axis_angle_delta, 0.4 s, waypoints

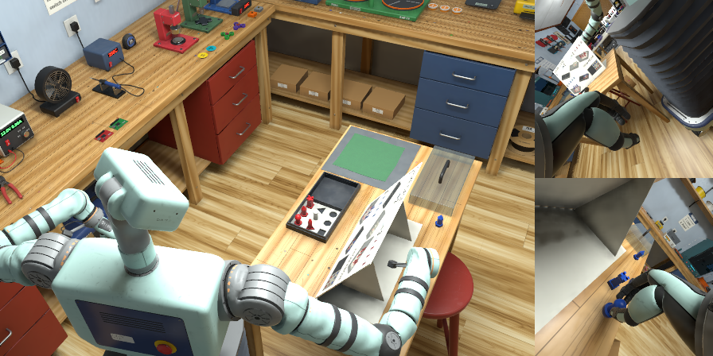R 421 -594 48, 0 -1 -100, 96 -27 0, 15, tips 13 26 104, 18 54 105, 3 54 105. L 301 300 112, 0 0 -100, 0 100 0, 26, tips 12 -20 105, 18 -59 106, 4 -58 105. Base. Camera -537 -433 1320, 69 20 -69, 22 -97 -6

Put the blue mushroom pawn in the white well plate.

right position: 0.1 0.2 9.4; rotation: 0.58 -0.37 -0.72 0.7; gripper: 0.1; thumb: 0.0 0.8 -0.2; index: 0.0 -0.4 -0.1; middle: 0.0 -0.4 -0.1
left position: 0.0 0.0 0.0; gripper: 2.6; thumb: 0.0 0.0 0.0; index: 0.0 0.0 0.0; middle: 0.0 0.0 0.0
base: 0.0 0.0 0.0
